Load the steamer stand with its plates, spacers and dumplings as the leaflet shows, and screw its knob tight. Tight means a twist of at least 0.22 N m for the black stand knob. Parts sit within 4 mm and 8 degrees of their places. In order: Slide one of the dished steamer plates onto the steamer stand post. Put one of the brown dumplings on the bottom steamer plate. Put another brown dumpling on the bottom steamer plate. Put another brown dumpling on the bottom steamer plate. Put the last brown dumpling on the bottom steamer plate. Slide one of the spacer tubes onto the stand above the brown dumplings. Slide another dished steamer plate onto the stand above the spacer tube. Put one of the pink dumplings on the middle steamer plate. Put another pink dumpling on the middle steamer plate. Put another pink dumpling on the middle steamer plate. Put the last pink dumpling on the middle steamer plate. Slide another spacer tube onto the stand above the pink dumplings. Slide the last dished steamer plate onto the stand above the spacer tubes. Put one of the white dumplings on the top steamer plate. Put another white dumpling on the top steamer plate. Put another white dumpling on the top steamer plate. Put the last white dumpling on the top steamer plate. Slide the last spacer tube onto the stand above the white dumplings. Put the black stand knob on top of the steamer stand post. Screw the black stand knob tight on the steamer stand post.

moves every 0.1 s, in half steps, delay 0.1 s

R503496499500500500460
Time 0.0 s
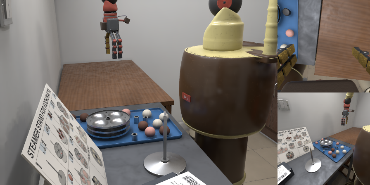C518 R468560577499600501460499592132e534412555

R503498486500500500460
R503504463501502498460
R501510436502504496500
R497514413502504496460
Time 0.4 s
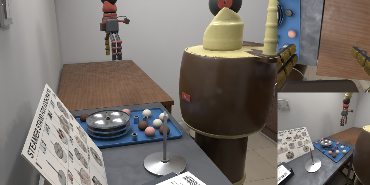C518 R468561572500600501462499592125e533412553

R496518402502504496460
R496520397500506496460
R497520395500506496460
R497518395500506496460
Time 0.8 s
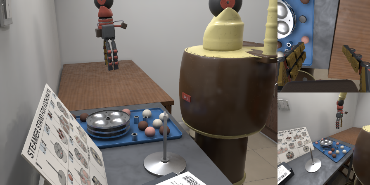C518 R467565551504600503465499594089e529413544

R497518395501506494460
R497520395501506494460
R495522394500506496460
R497526395498506495500
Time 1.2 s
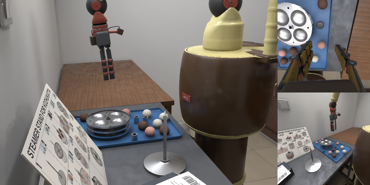C518 R466570529508600505469498595053e524417532

R496528397498506495500
R498532402500506496500
R498544411500506496500
R499558423498506495500
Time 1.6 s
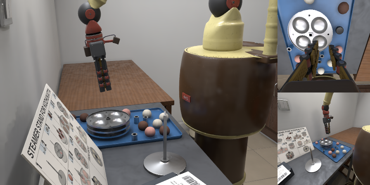C518 R465577507512599506473498596026e518423520

R498562445497504496500
R497556474498502499500
R499536493497502501500
hold
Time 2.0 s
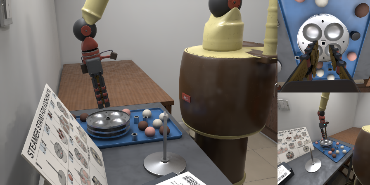C518 R464590497515599506476498597026e511434512

hold
R503496504
hold
hold
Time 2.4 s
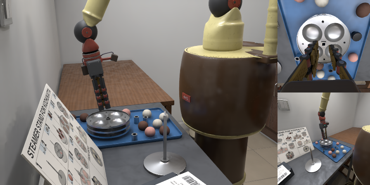C518 R465591497515599505476499597026e510435512

R499498502
R501496503
hold
hold
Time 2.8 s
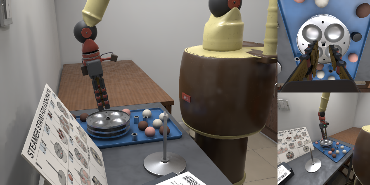C518 R464591497515599505476499597026e510435512

R501496503
hold
R502500501
R503518499
R503536499500502500500
